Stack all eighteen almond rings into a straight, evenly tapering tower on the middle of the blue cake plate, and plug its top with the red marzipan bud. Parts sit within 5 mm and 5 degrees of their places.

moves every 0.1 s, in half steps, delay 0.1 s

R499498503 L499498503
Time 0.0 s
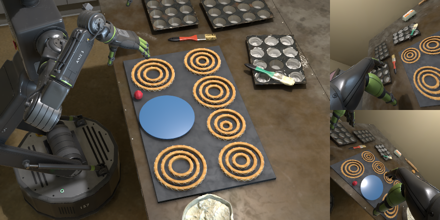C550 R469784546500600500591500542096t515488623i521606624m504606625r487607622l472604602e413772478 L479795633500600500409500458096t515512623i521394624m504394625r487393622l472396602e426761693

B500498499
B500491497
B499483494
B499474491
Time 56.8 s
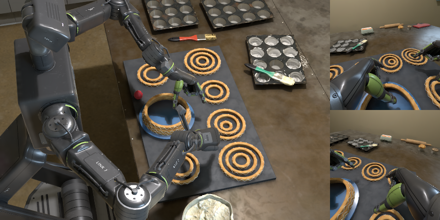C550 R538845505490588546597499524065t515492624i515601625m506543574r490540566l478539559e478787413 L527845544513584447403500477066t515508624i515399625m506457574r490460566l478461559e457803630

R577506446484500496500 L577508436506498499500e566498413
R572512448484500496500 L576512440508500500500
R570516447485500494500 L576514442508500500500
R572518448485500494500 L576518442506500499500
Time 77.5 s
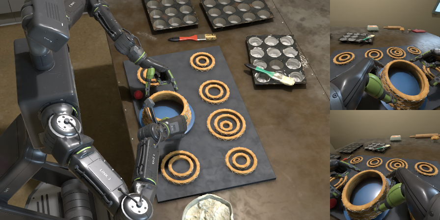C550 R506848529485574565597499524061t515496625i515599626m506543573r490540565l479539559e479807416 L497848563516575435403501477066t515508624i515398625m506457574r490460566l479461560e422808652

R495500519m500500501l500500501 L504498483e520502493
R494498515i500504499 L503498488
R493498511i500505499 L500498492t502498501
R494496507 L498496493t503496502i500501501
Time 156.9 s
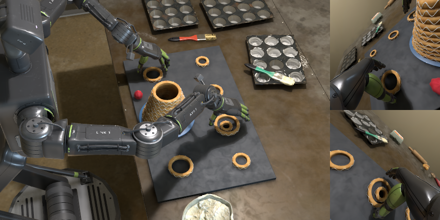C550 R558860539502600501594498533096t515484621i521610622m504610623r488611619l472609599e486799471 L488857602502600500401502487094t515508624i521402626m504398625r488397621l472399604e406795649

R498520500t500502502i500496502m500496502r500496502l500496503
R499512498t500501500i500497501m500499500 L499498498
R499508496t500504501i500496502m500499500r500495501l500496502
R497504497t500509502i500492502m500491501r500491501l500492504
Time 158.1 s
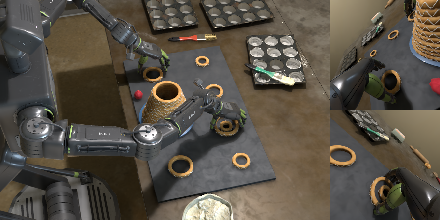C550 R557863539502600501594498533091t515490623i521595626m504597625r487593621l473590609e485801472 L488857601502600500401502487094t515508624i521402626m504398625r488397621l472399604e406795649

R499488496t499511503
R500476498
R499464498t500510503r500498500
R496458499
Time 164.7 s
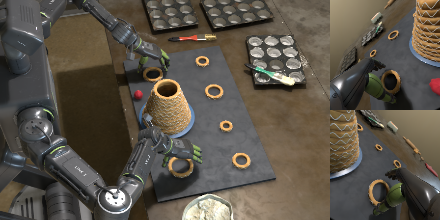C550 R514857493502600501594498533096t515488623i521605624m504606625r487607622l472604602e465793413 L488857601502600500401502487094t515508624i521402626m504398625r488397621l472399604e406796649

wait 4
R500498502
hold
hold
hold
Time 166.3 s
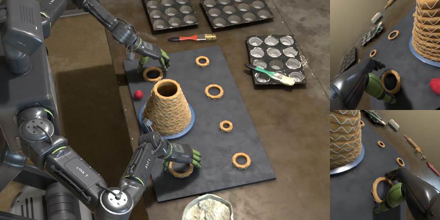C550 R513863494502600501594498533094t515493624i521601626m504603625r487600622l472601604e466796414 L488857601502600500401502487094t515508624i521402626m504398625r488397621l472399604e406796649

R500502498t500512500i500491500m500487500r500489500
Rt500513500i500492499m500487500r500489500l500496502
Rt500504501i500503500m500499501r500499500l500494503
Rt499508501i500501501m500498501
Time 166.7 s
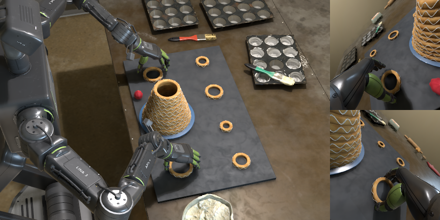C550 R514863494501600501594498533082t516498624i521594625m504595625r487591622l472596606e466796414 L488857601502600500401502487094t515508624i521402626m504398625r488397621l472399604e406796649

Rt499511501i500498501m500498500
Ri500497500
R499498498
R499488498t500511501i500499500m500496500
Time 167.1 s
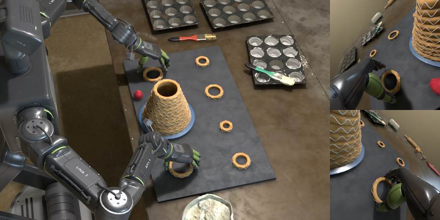C550 R514863494501600501594499533082t515499624i521595626m504596625r487592622l472593608e466796414 L488857601502600500401502487094t515508624i521402626m504398625r488397621l472399604e406796649

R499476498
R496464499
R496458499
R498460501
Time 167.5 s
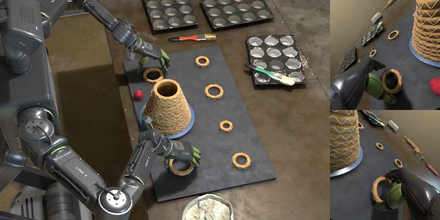C550 R513858493502600501594498533081t515500624i521596626m504597625r487592622l472593608e465794413 L488857601502600500401502487094t515508624i521402626m504398625r488397621l472399604e406796649

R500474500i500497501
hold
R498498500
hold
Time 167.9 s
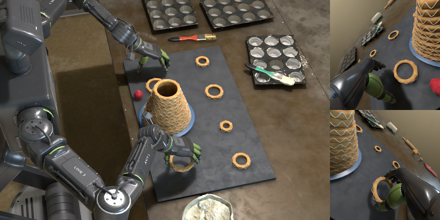C550 R514854493502600501594498533081t515500624i521595626m504597625r487593622l472593608e465793413 L488857601502600500401502487094t515508624i521402626m504398625r488397621l472399604e406796649

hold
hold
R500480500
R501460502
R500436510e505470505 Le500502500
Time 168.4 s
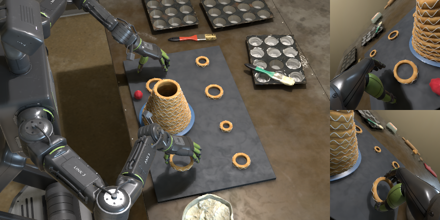C550 R514850494502600501594498533081t515500624i521595626m504597625r487593622l472593608e465791413 L488857601502600500401502487094t515508624i521402626m504398625r488397621l472399604e406796649

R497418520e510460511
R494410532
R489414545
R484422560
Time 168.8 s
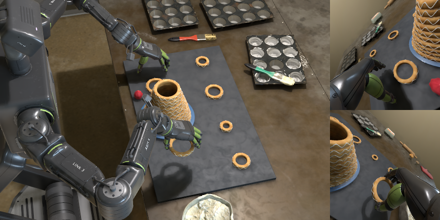C550 R513833500502600501594498533081t515500624i521595626m504597625r487592622l472593608e468783417 L488857601502600500401502487094t515508624i521402626m504398625r488397621l472399604e406796649

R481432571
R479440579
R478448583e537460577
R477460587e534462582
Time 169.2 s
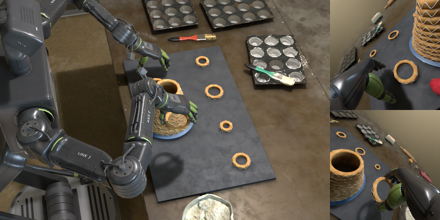C550 R509821515502600501594498533081t515500624i521595626m504597625r487592622l472593608e475778427 L488857601502600500401502487094t515508624i521402626m504398625r488397621l472399604e406796649

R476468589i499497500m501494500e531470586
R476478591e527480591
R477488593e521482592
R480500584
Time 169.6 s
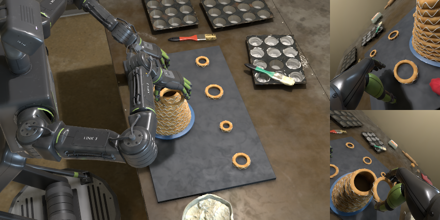C550 R504815537501600500594498533081t515500624i521595626m504596625r487592622l472593608e482770451 L488857601502600500401502487094t515508624i521402626m504398625r488397621l472399604e406796649

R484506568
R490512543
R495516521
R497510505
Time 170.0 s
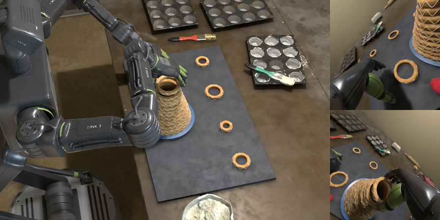C550 R502818548502600500594498533081t515500624i521595626m504596625r487592622l472593608e484770462 L488857602502600500401502487094t515508624i521402626m504398625r488397621l472399604e406796649

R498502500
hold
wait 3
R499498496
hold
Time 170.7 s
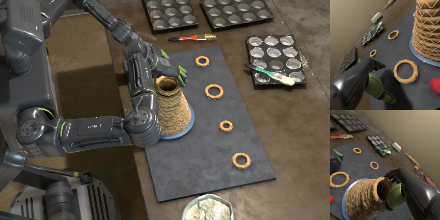C550 R502818549502600501594498533081t515500624i521595626m504596625r487592622l472593608e484771463 L488857602502600500401502487094t515508624i521402626m504398625r488397621l472399604e406796649

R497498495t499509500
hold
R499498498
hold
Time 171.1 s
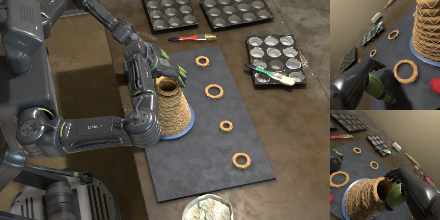C550 R502819548502600501594498533081t515499624i521595626m504596625r487592622l472593608e484771462 L488857601502600500401502487094t515508624i521402626m504398625r488397621l472399604e406796649

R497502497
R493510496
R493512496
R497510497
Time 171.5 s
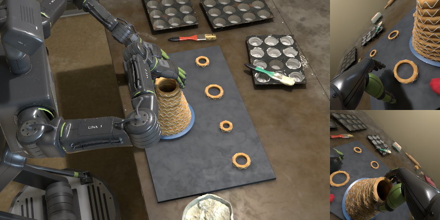C550 R501820548502600501594498533081t515499624i521595626m504596625r487592622l472593608e484771462 L488857602502600500401502487094t515508624i521402626m504398625r488397621l472399604e406796649

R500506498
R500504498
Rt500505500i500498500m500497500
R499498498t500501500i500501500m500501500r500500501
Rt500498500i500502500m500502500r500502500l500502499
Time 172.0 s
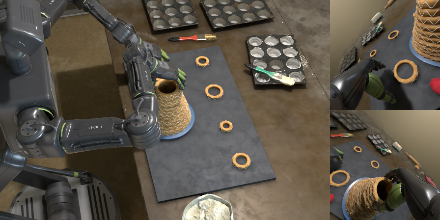C550 R501821548502600501594498533083t515499624i521596626m504598625r487593622l472593608e485773462 L488857601502600500401502487094t515508624i521402626m504398625r488397621l472399604e406796649

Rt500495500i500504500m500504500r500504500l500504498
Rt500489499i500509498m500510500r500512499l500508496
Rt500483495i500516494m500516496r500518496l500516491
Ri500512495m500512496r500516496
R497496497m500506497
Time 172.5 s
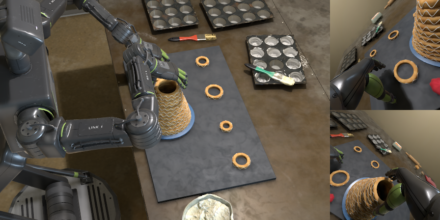C550 R501822548502600501594498533096t515483620i521611621m504612622r487611619l473603603e485773462 L488857601502600500401502487094t515508624i521402626m504398625r488397621l472399604e406796649

R499486496t500498499 L500492492
R501474494l500503498 L502486484
R514462485 L506486466
R531456475t500503502i500496502m500496502r500495503l499500500 L509488453
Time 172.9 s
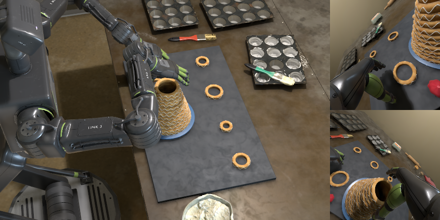C550 R503817547502600501594498533096t515481619i521612620m504614621r487614618l473606601e484771461 L489856598502600500401502487094t515508624i521402626m504398625r488397621l472399604e409796648

R553466459t500512505i500489505m500488504r500486503l499490505 L512492443
R572484448t500513505i500489505m500488504r500486503e494502455 L510498441
R580506441t500511503i500490503m500490502r500489501l499495503e494512449 L507506452
R577522438t500508501i500492501m500494500r500494500l499500500 L504512468
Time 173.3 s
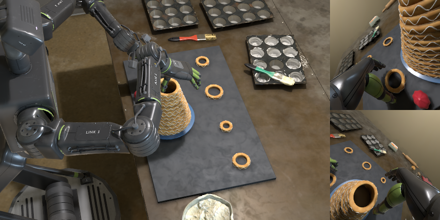C550 R515813539501600501594498533096t515491624i521602625m504602625r487601621l473594607e483770454 L491855588502600500401502487094t515508624i521402626m504398625r488397621l472399604e416797645

R572534439m500495500r500495500 L500510484
R569540443t500504500i500496500m500495500
R567546444t500504500i500499500m500498500
R566550442t500501500i500499500m500498500l500503499
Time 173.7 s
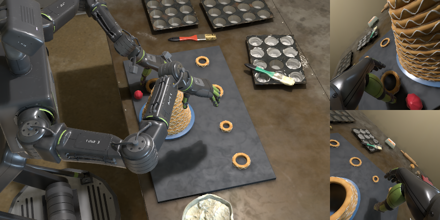C550 R533822525501600501594499533081t515499624i521595626m504595625r487595622l473593608e482778443 L491857585502600500401502487094t515508624i521402626m504398625r488397621l472399604e420799643

R565552444e495526476
R569552445t500499500
R568552449
R564556448
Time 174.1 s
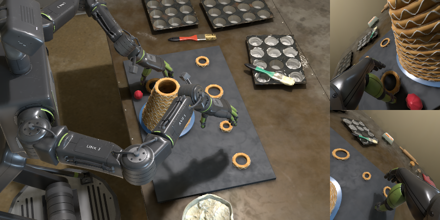C550 R546833514501600501594499533080t515499624i521594626m504595625r487595622l472596607e481783440 L491857585502600500401502487094t515508624i521402626m504398625r488397621l472399604e420799643

R563556451
R563556453
R555556458
R544556463
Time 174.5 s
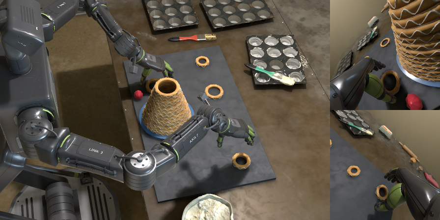C550 R561847502501600501594499533080t515499624i521594626m504595625r487595622l472596607e482792441 L491857585502600500401502487094t515508624i521402626m504398625r488397621l472399604e420799643

R531548475
R520538486
R508520494
R500506498500500498500
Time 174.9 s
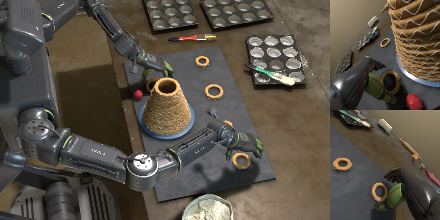C550 R567856499501600501594499533080t515499624i521594626m504595625r487595622l472596607e483797443 L491857585502600500401502487094t515508624i521402626m504398625r488397621l472399604e420799643

hold
hold
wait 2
R498498501
L498498501
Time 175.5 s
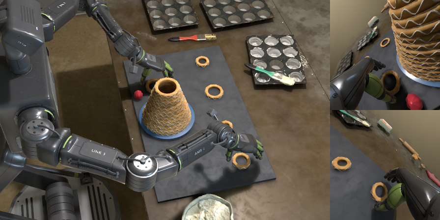C550 R567856499502600501594498533080t515499624i521594626m504595625r487595622l472596607e482797443 L491857585502600500401502487094t515508624i521402626m504398625r488397621l472399604e420799643

R496496501
hold
R498496500
hold
L498504500
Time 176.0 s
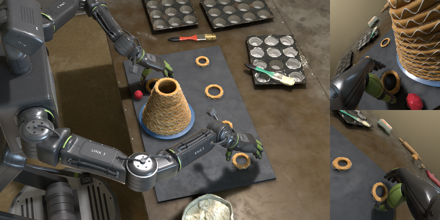C550 R567856499502600501594498533080t515499624i521594626m504595625r487595622l472596607e482797443 L491857585502600500401502487094t515508624i521402626m504398625r488397621l472399604e419799643

L498518500
L498528500t500497501r500502500l500501500e505508495
L498528500t500492502i500497499m500501500
L498520500t500497500i500499499m500504500r500503500l500502501
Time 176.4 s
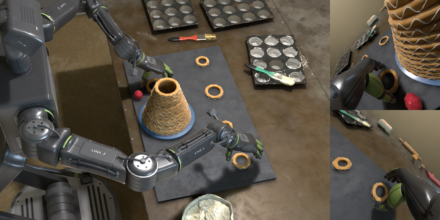C550 R567856499502600501594498533080t515499624i521594626m504595625r487595622l472596607e482797443 L491861585502600500401502487092t515507624i521402626m504398625r488398621l472401605e420800643

L498512500
L498506500t500492499i501505499m500512500r500511500l500506503
Lt500489500m500512500r500512500l500512503
Lt500487500i500505498m500512500r500512500l500512502
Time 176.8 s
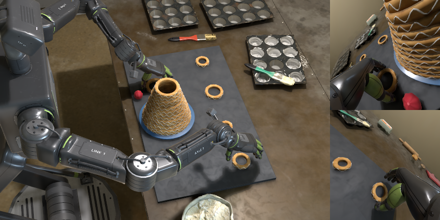C550 R566856499502600501594498533080t515499624i521594626m504595625r487595622l472596607e483797444 L491863585502600500401502487080t515502624i521407627m504408625r488409621l473410609e420801642

L500506502500500500500t500485501i500507499m500512500r500512500l500504500
Lt500498501i500510500m500499500r500505500
Lt500496501i500499500m501500500r500501500l500497499
Lt500490501i500499500m500501500r500498500
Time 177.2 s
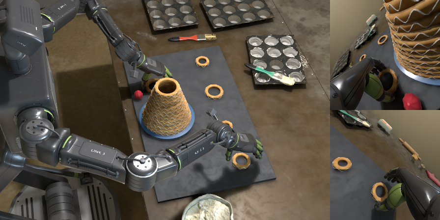C550 R567856499502600501594498533080t515499624i521594626m504595625r487595622l472596607e483797444 L492863585502600500401502487074t515501624i521413626m504411625r488417622l473415609e420801642

Lt500486501i499500500l500499500
L496504501i500503500r500501500
L498498501m500504500r500501500
L500488502
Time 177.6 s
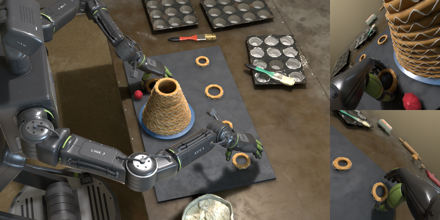C550 R566856499502600501594498533080t515499624i521594626m504595625r487595622l472596607e483797444 L491863585501600500401501487074t515499625i521411625m504409625r488415622l473413609e420801642

L500474500
L497464497
L495460495
L497464497
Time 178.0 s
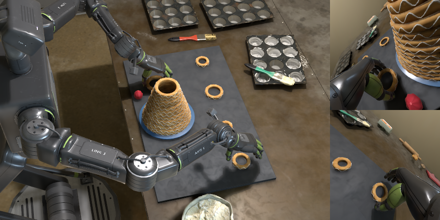C550 R567856499502600501594498533080t515499624i521594626m504595625r487595622l472596607e483797444 L491858585502600500401502487073t515498625i521411625m504409625r487415622l473413609e420799643

L499478498
hold
hold
hold
L498478500t500490500i500504500r500502500
